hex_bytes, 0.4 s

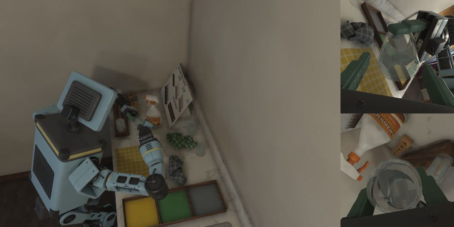R -155 1181 1062, -16 50 85, -49 71 -51, 57. L -196 1175 1089, 60 15 -79, -49 -71 -51, 80. Base. Camera 1396, 1 71 70, 100 -1 0

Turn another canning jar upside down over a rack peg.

80080080080080080088684780D95280080080045B800800800
